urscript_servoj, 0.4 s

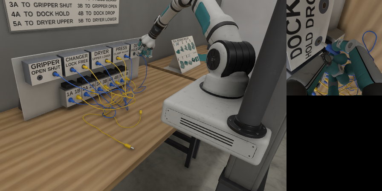R joints 38 52 68 -147 -44 -22, 713 -394 233, 49 9 -86, -71 62 -34, 29, tips 0 28 99, 10 -7 145, 16 22 108, -10 7 145, 15 4 118. Torso joints 784. Base. Camera -81 675 593, 51 -74 -45, -80 -60 9
servoj([0.6697, 0.9038, 1.1877, -2.5637, -0.7706, -0.3822])
rq_move(208)
set_thumb([0.000, 0.028, 0.099])
set_index([0.010, -0.007, 0.145])
set_middle([0.016, 0.022, 0.108])
set_ring([-0.010, 0.007, 0.145])
set_little([0.015, 0.004, 0.118])
set_torso([0.784])
set_base([0.000, 0.000, 0.0000])

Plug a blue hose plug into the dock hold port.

servoj([0.6646, 0.9222, 1.1444, -2.6021, -0.8104, -0.3520])
rq_move(213)
set_thumb([0.000, 0.028, 0.100])
set_index([-0.007, 0.002, 0.133])
set_ring([0.005, -0.005, 0.133])
set_little([0.016, 0.006, 0.116])
set_base([0.000, 0.000, 0.0002])
